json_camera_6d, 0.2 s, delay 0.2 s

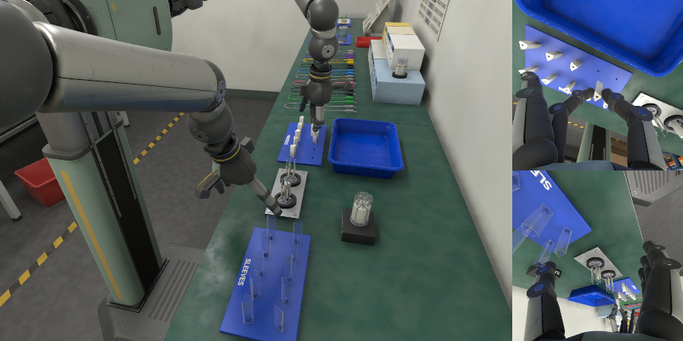R -15 53 727, 27 59 76, -75 -37 55, 126, tips 0 -75 145, 23 74 147, 0 74 147, -23 74 147. L 177 -140 985, 2 76 65, 9 65 -76, 8, tips 0 14 144, 23 -91 139, 0 -11 146, -23 -90 139. Base. Camera 568, -3 -81 -58
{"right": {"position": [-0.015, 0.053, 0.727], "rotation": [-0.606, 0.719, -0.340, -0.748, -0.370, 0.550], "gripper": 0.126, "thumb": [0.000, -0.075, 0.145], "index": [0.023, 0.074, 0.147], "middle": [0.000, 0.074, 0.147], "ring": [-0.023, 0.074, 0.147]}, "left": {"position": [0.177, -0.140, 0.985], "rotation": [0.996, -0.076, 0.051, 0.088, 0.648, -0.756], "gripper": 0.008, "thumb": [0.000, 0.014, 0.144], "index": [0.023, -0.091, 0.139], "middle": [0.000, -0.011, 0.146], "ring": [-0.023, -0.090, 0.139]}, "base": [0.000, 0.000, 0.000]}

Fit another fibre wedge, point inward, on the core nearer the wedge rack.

{"right": {"position": [-0.015, 0.053, 0.726], "rotation": [-0.606, 0.720, -0.340, -0.748, -0.370, 0.550], "gripper": 0.126, "thumb": [0.000, -0.075, 0.145], "index": [0.023, 0.074, 0.147], "middle": [0.000, 0.074, 0.147], "ring": [-0.023, 0.074, 0.147]}, "left": {"position": [0.139, -0.124, 0.918], "rotation": [0.998, -0.052, 0.032, 0.059, 0.650, -0.757], "gripper": 0.000, "thumb": [0.000, 0.011, 0.143], "index": [0.023, -0.095, 0.135], "middle": [0.000, -0.008, 0.145], "ring": [-0.023, -0.090, 0.139]}, "base": [0.000, 0.000, 0.000]}
